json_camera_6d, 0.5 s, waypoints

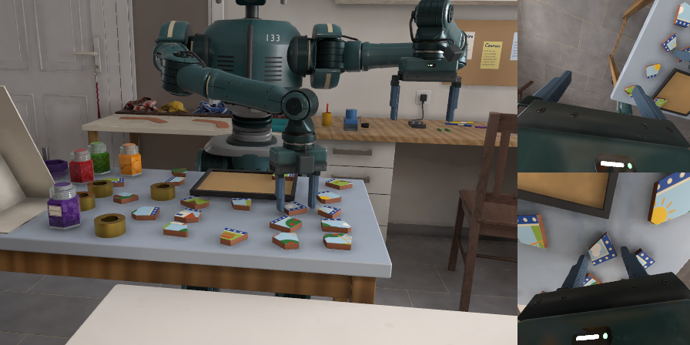R 79 65 972, -1 96 27, 95 -7 30, 60. L 355 -125 1000, -2 96 27, -100 -3 3, 110. Base. Camera 343, 2 -96 -27
{"right": {"position": [0.079, 0.065, 0.972], "rotation": [-0.309, -0.258, 0.915, 0.951, -0.069, 0.302], "gripper": 0.060}, "left": {"position": [0.355, -0.125, 1.000], "rotation": [-0.031, 0.266, -0.963, -0.999, -0.026, 0.025], "gripper": 0.110}, "base": [0.000, 0.000, 0.000]}

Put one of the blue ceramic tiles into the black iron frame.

{"right": {"position": [0.079, 0.066, 0.972], "rotation": [-0.319, -0.257, 0.912, 0.948, -0.069, 0.312], "gripper": 0.041}, "left": {"position": [0.354, -0.125, 1.000], "rotation": [-0.031, 0.266, -0.963, -0.999, -0.026, 0.025], "gripper": 0.110}, "base": [0.000, 0.000, 0.000]}
